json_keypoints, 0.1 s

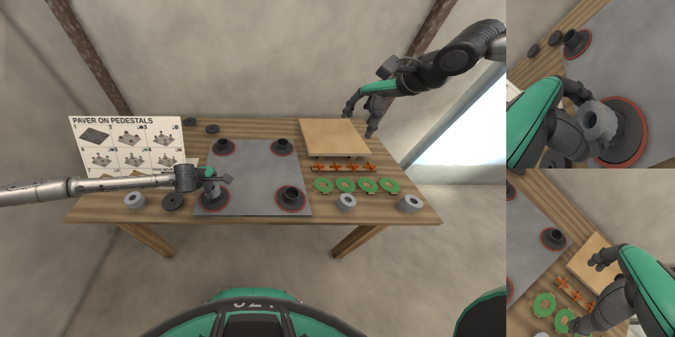R 511 -290 325, 0 0 -100, 98 18 0, 84, tips 15 -3 125, 24 96 126, 6 97 125, -10 40 66, -21 40 59. L 470 155 66, 0 0 -100, -100 -1 0, 50, tips 17 -14 124, 24 -79 125, 5 -78 125, -10 -43 56, -22 -42 51. Base. Head 0 45. Camera 105 0 589, 66 0 -75, 0 -100 0
{"right": {"points": [510.4, -290.5, 444.7, 459.3, -299.7, 324.5, 562.1, -281.1, 324.8], "thumb": [15.1, -2.8, 124.5], "index": [24.1, 96.5, 125.7], "middle": [5.8, 96.8, 125.5], "ring": [-10.3, 40.0, 66.1], "little": [-21.1, 39.5, 59.3]}, "left": {"points": [469.7, 154.5, 185.9, 435.1, 154.7, 65.8, 504.7, 155.2, 65.9], "thumb": [16.6, -14.1, 124.2], "index": [23.5, -79.4, 125.4], "middle": [5.4, -77.9, 125.0], "ring": [-9.9, -42.7, 55.9], "little": [-22.0, -41.9, 50.6]}, "base": [0.0, 0.0, 0.000], "head": [-0.001, 0.785]}

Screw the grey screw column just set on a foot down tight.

{"right": {"points": [511.6, -290.6, 444.2, 460.4, -299.7, 324.2, 563.2, -281.2, 324.3], "thumb": [15.1, -2.9, 124.4], "index": [24.1, 96.7, 125.7], "middle": [5.8, 96.8, 125.3], "ring": [-10.3, 40.1, 65.4], "little": [-20.9, 39.6, 59.3]}, "left": {"points": [469.2, 154.0, 180.6, 442.0, 158.8, 60.6, 496.0, 149.2, 60.5], "thumb": [13.6, -48.1, 115.2], "index": [22.0, -61.6, 122.5], "middle": [6.2, -62.9, 121.1], "ring": [-10.0, -42.5, 56.1], "little": [-21.7, -42.0, 50.5]}, "base": [0.0, -0.1, 0.001]}
